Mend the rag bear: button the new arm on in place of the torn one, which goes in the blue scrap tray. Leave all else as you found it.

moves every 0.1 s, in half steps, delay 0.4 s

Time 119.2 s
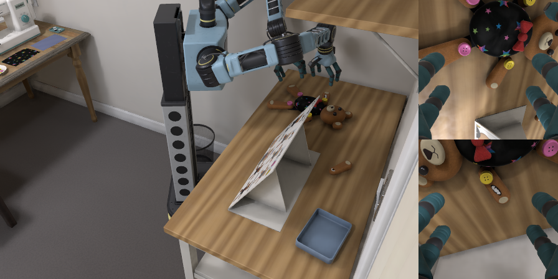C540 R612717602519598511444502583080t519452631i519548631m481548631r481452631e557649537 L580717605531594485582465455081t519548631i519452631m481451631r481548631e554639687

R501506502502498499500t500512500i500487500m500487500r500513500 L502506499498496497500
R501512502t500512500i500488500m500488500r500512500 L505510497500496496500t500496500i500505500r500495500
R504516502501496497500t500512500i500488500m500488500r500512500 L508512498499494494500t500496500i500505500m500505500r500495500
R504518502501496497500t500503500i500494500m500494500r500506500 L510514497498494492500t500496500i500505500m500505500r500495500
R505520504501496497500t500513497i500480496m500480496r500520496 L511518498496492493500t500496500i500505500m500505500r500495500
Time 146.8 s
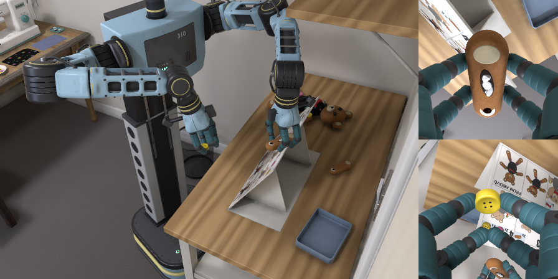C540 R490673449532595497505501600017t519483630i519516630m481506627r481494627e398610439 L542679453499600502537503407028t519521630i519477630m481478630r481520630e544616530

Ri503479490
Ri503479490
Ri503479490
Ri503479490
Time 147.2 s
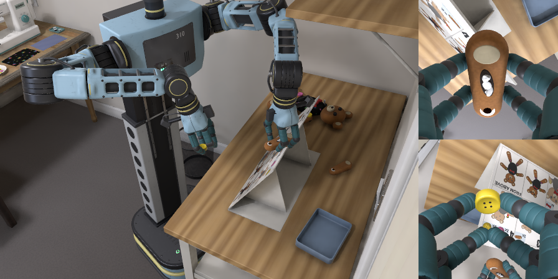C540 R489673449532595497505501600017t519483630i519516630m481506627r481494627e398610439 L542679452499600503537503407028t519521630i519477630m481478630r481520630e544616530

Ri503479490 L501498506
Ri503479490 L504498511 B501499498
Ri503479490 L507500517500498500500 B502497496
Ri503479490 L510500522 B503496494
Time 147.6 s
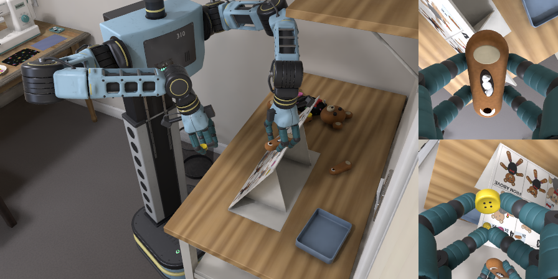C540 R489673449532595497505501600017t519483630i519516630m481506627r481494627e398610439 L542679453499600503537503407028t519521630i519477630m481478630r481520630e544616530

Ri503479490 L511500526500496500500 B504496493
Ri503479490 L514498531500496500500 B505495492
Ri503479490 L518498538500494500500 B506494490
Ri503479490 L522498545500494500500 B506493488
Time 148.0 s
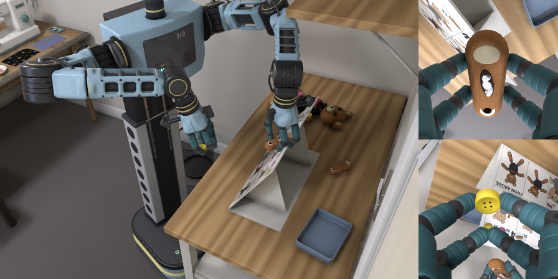C540 R488673447532595497506501600017t519483630i519516630m481506627r481494627e397610438 L542679452499600502537503407028t519521630i519477630m481478630r481520630e545615530

Ri503479490 L524498549501494502500 B507492487
Ri503479490 L525500555501494502500 B508492487
Ri503479490 L528500555502492499500 B508491485
Ri503479490 L531500561502492499500 B508490484
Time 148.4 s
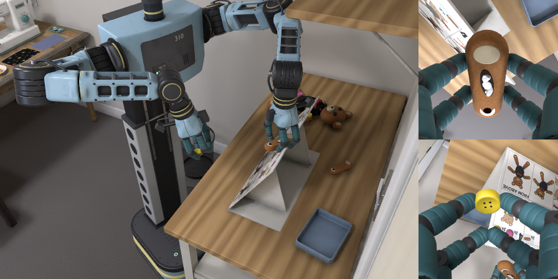C540 R484673442532595496509501600017t519483630i519516630m481506627r481494627e393610436 L542678452499600502537502407028t519521630i519477630m481478630r481520630e549614529

Ri503479490 L531498565502492499500 B509489483
Ri503479490 L533496569501492502500 B510489482
Ri503479490 L534498570501492502500 B510489481
Ri503479490 L538500573501490502500 B510488481
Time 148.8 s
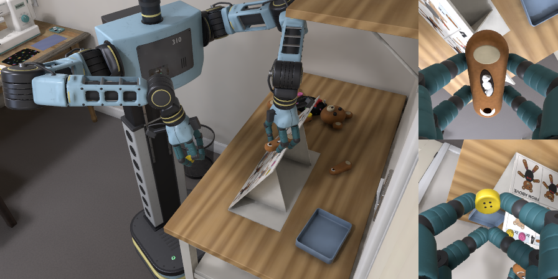C540 R479673435531595495513501599017t519483630i519516630m481506627r481494627e387610433 L542679452499600502537502407028t519521630i519477630m481478630r481520630e553612528

Ri503479490 L538500575502490499500 B511488481
Ri503479490 L536498576502490499500e526500568 B511488480
Ri503479490 L538498575502490499500e523500570 B511488479
Ri503479490 L539498577503490501500e522504573 B511487480
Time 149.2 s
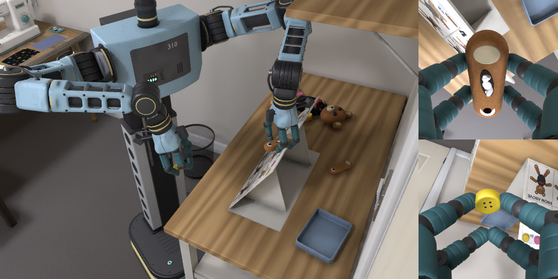C540 R471673427531595493519501598017t519483630i519516630m481506627r481494627e379610430 L541679452499600502537502407028t519521630i519477630m481478630r481520630e558612527

Ri503479490 L539498577503490501500 B511487480
Ri503479490 L539498577503490501500 B511488480
Ri503479490 L538500575502490499500 B511488480
Ri503479490 L538500575502490499500 B510488481
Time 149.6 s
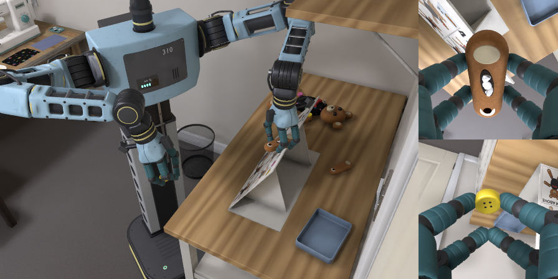C540 R462673418530595491525501597017t519483630i519516630m481506627r481494627e370610427 L541679451499600502537502407028t519521630i519477630m481478630r481520630e560612526

Ri503479490 L535500572502490499500 B510489481
Ri503479490 L534498570503490501500 B510489482
Ri503479490 L535498567503492501500 B510489482
Ri503479490 L533500564503492501500 B509490483
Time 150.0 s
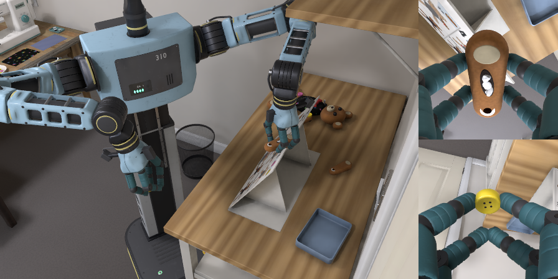C540 R452673410530595489531501595017t519483630i519516630m481506627r481494627e362610424 L542679451499600502537502407028t519521630i519477630m481478630r481520630e562616526

Ri503479490 L530500559502492499500 B508491485
Ri503479490 L528500555500492500500i500531485r500474489 B507491486
Ri503479490 L524498553500494500500 B507492487
Ri503479490 L521498548502494499500 B507493488
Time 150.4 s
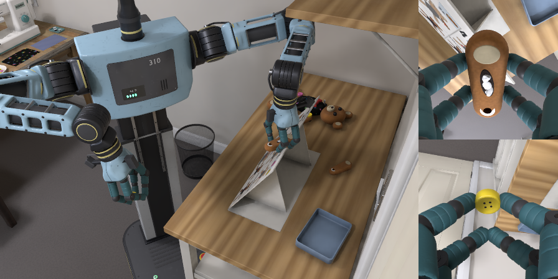C540 R444673403529595488536501593017t519483630i519516630m481506627r481494627e354610423 L542678452499600502537502407028t519521630i519477630m481478630r481520630e561622527

Ri503479490 L520498542 B506494490
Ri503479490 L518500534502496499500 B505494491
Ri503479490 L516500530502496499500 B504495492
Ri503478490 L511498526 B503496494
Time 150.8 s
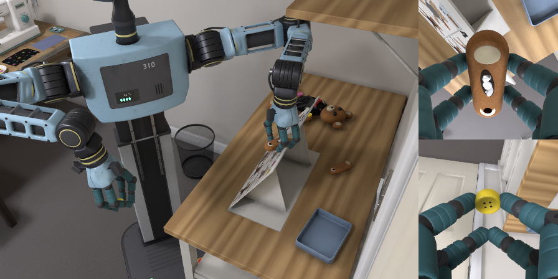C540 R437673399529595486540501592017t519483630i519516630m481506627r481494627e348610422 L542678452499600502537502407028t519521630i519477630m481479630r481521631e559629527

Ri503478490 L508498521500498500500 B502498496
Ri503479490 L505498513500498500500 B502499497
Ri503479490
Ri503479490 L502500503
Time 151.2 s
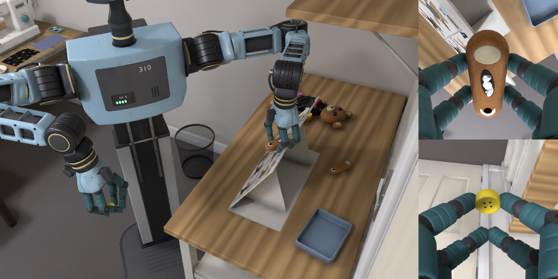C540 R433673396528595486542501591017t519483630i519516630m481506627r481494627e344610421 L542679452499600502537503407028t519521630i519477630m481479630r481521631e558633527

Ri503478490
Ri503478490
Ri503479490
Ri503479490
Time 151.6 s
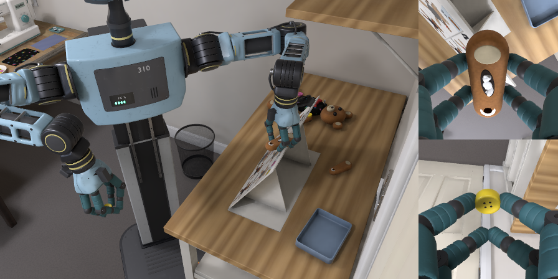C540 R432673396528595485542501591017t519483630i519516630m481506627r481494627e344610421 L542679453499600502538503407028t519521630i519477630m481479630r481521631e557634527

Ri503479490
Ri503478490
Ri503478490
Ri503478490
Ri503479490
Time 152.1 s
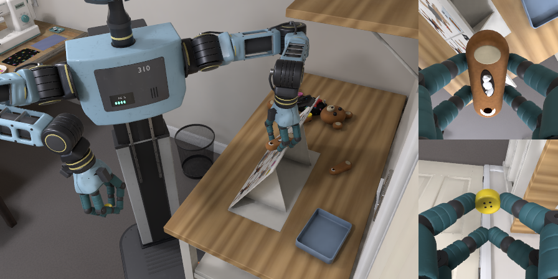C540 R432673396528595485542501591017t519483630i519516630m481506627r481494627e344610421 L542679453499600502538503407028t519521630i519477630m481479630r481521631e557634527

Ri503479490
Ri503479490 L500498500
Ri503478490 L511498496500496500500
Ri503478490 L523498489500492500500
Ri503478490 L538500482500488500500
Rt499513496i503478490 L549502476500486500500
Ri503479490 L557502471500482500500
Ri503479490 L561502469499480498500
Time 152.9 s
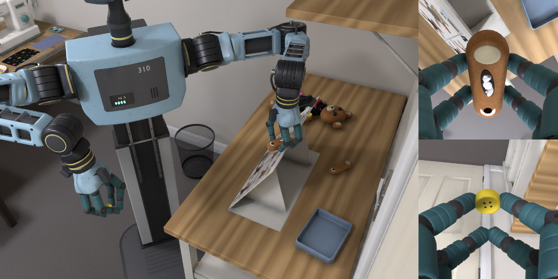C540 R432673396528595485542501591017t519483630i519516630m481506627r481494627e344610421 L544678452499600502540503408028t519521630i519477630m481479630r481521631e558633527

Rt500512495i503479490 L564506467499476498500
Rt501512496i503481491m500493497r500507497 L565512464499472498500
Ri503481492m500494497r500506497 L568524462499470498500
Ri503482492 L570540461499466498500
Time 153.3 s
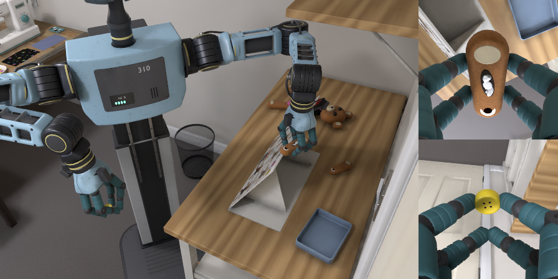C540 R432673396528595485542501591017t518483631i519516630m481506627r481494627e344610421 L555679447498600503549504413028t519521630i519477630m481479630r481521631e558631523

Rt500512496i503482492 L564556462499466498500
Ri503482492 L557568466498468497500
Ri503483492m500495497r500505497 L544578472498472497500
Ri503483493 L535584477498474497500
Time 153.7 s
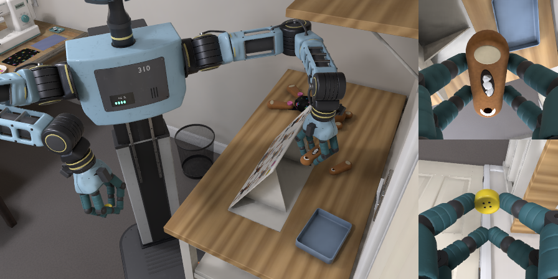C540 R432673396528595485542501591017t518483631i519516630m481506627r481494627e344610421 L567683440497600503564504423028t519521630i519477630m481479630r481521631e559628516

Ri503483493 L525590483499480498500
Ri503482492m500494497r500506497 L519594489499484498500
Rt500513495i503481491 L510592494
Ri503481491m500493497r500507497 L505588497
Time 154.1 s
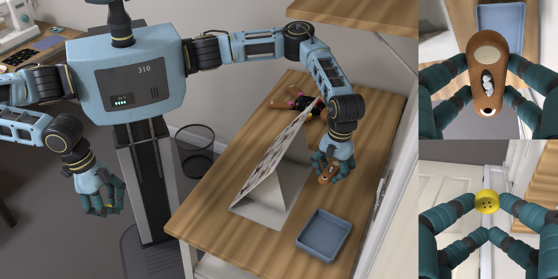C540 R432673396528595485542501591017t518483631i519516630m481506626r481494626e344610421 L576697434497600503577504436028t519521630i519477630m481479630r481521631e559628508

Ri503481491 L503582501
Ri503481491 L501578502
Ri503481491 L499570503
Ri503481491 L499564503
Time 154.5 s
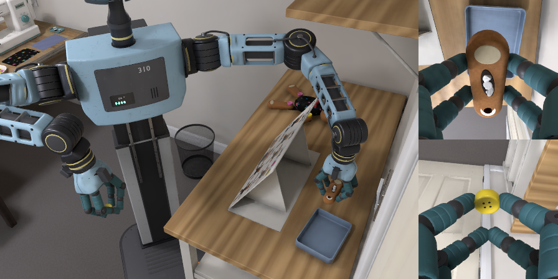C540 R432673396528595485542501591017t518483631i519516630m481506626r481494626e344610421 L579714432497600503581504442028t519521631i519477630m481479630r481521631e558631501

Ri503481492 L498556501
Ri503481492 L498546501
Ri503481492 L497528502
Ri502481492 L497512502
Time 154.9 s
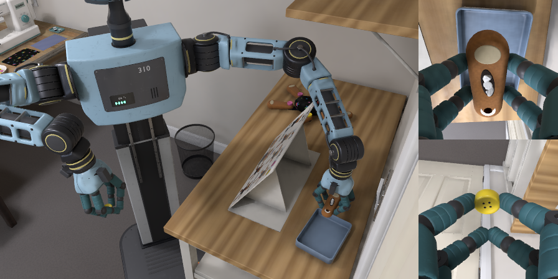C540 R432673396528595485542501591017t518483631i519516630m481506627r481494627e344610421 L580727432497600503581504442028t519521631i519477630m481479630r481521631e557636497

Ri502481492 L498502504499498498500
Ri502481492
Ri502481492
Ri502482492 L497498499
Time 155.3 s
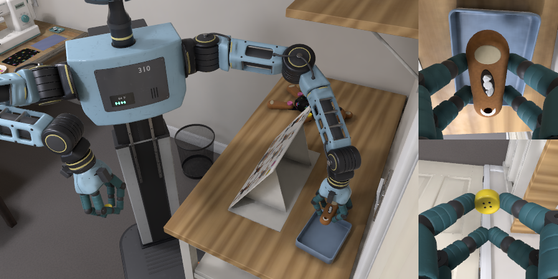C540 R432673396528595485542501591017t518483631i519516630m481506627r481494627e344610421 L580734432497600502581504442028t519521631i519477630m481479630r481521631e557638495

Ri502482492 L497508495500502500500
Ri502482492r500506497 L494518490
Ri502481492 L493530483t500483494m500528487r500473487
Ri502481492 L491538480497502499500
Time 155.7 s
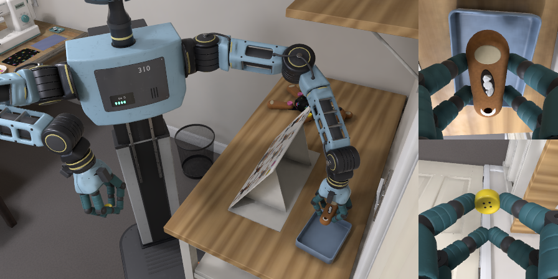C540 R432673396528595485542501591017t518483631i519516630m481506627r481494627e344610421 L580734432498600502582503442028t519521631i519477630m481479630r481521631e557638495

Ri502482492 L491546484
Ri502482492 L491550489499502498500
Ri502482492 L493550492
Ri502482492 L494550494
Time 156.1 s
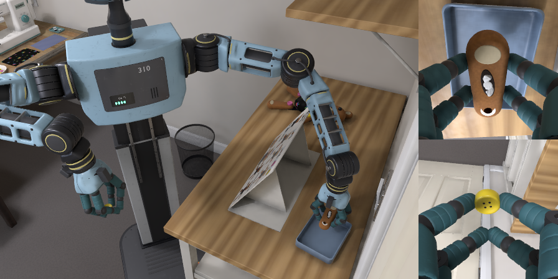C540 R432673396528595485542501591017t518483631i519516630m481506627r481494627e344610421 L579739429497600502581503442028t519521631i519477630m481479630r481521631e555641491

Ri502482492 L495544496
Ri502482492 L495538499
Ri502482492 L497524502
Ri502482492
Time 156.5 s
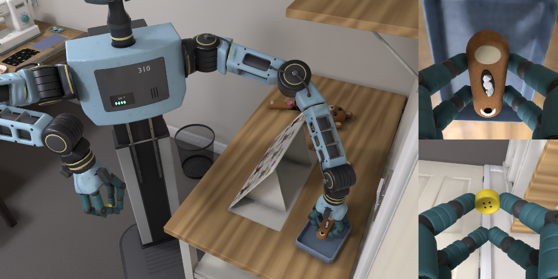C540 R432673396528595485542501591017t518483631i519516630m481506627r481494627e344610421 L578748427498600502581503441028t519521631i519477630m481479630r481521631e552647485

Ri502482492
Ri502482492 L498498501
Ri502482492
Ri502482492 Lt500485495i500525489m500523490r500477490
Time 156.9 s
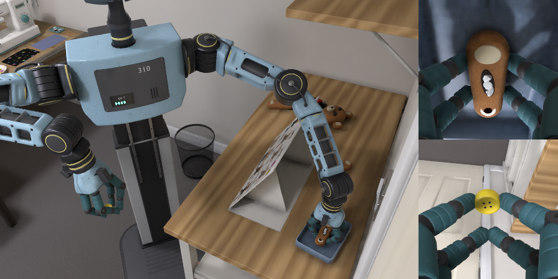C540 R432673396528595485542501591017t518483631i519516630m481506627r481494627e344610421 L578754427498600502581503441028t519521631i519477630m481479630r481521631e551651483

Ri502482492 Lt500494498i500510497m500509497r500491497
Ri501482492 Lt500501500i500499500m500499500r500501500
Ri501482492 Lt500503500i500497500m500497500r500503500
Ri501482492 Lt500505500i500496500m500495500r500504500
Ri501482492 Lt500512500i500488500m500488500r500513500
Ri501482492 Li500490500r500511500
Lt500507500i500494501m500493500
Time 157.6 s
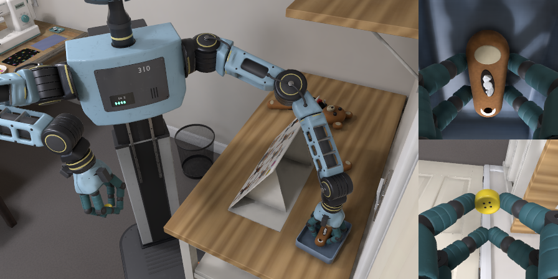C540 R432673396528595485542501591017t518483631i519516630m481506627r481494627e344610421 L578754427498600502581503441031t519523631i519475630m481477630r481523631e551651483

Lr500503500
hold
hold
hold
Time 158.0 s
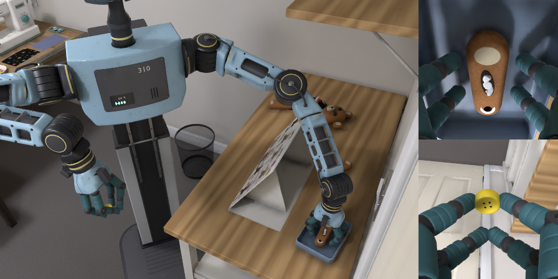C540 R432673396528595485542501591017t518483631i519516630m481506627r481494627e344610421 L578754427498600502581503441053t519535631i519465630m481466630r481534631e551651483

hold
hold
hold
L497498499
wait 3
L498484504
L499470503
L499456503498502501500
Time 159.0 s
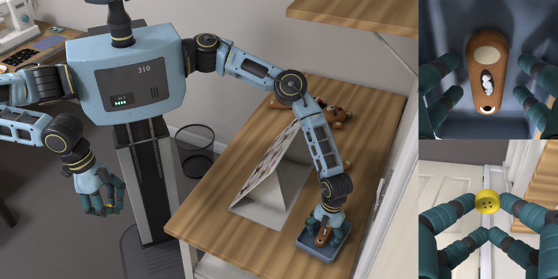C540 R432673396528595485542501591017t518483631i519516630m481506627r481494627e344610421 L578754427498600502581503441053t519535631i519465631m481466630r481534631e550651483

L498450504
L499448505501504502500m500499501
L496448505501508502500
L492450507501516502500
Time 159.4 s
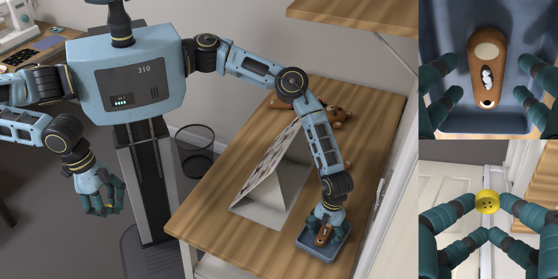C540 R432673396528595485542501591017t518483631i519516630m481506627r481494627e344610421 L578750426498600501580502441053t519535631i519465631m481466630r481534631e552648485

L489452509500522500500
L487454513500530500500
L483458515500536500500
L482464517500542500500
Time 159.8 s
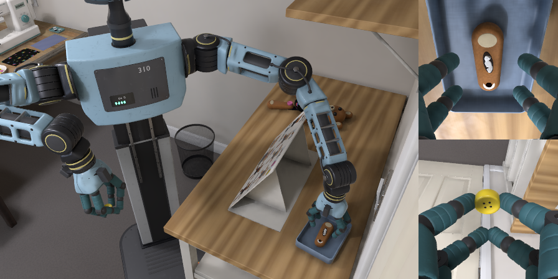C540 R432673396528595485542501591017t518483631i519516630m481506627r481494627e344610421 L578742427497600501578503438053t519535631i519465631m481465631r481534631e554644488

L481470518501542502500
L481476516501540502500
L485484514501534502500
L489490509500522500500
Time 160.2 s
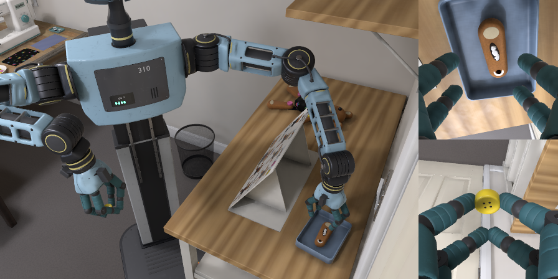C540 R432673396528595485542501591017t518483631i519516630m481506627r481494627e344610421 L575733429498600502562502422053t519535631i519465631m481465631r481534631e557638495

hold
hold
hold
hold
